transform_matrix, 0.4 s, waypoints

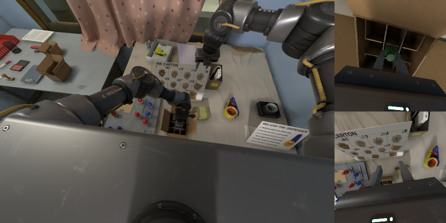R 644 -122 390, 26 0 -97, 11 -99 3, 46. L 377 -37 93, 0 0 -100, -100 1 0, 29. Base. Camera 110 8 873, 41 6 -91, 14 -99 0
right matrix: 0.960 0.108 0.258 0.644 0.112 -0.994 -0.001 -0.122 0.256 0.030 -0.966 0.390; gripper: 0.046
left matrix: -0.006 -1.000 0.002 0.377 -1.000 0.006 -0.002 -0.037 0.002 -0.002 -1.000 0.093; gripper: 0.029
base: 0.000 0.000 0.000

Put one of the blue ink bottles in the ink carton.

left matrix: -0.005 -1.000 0.002 0.382 -1.000 0.005 -0.002 -0.018 0.002 -0.002 -1.000 0.164
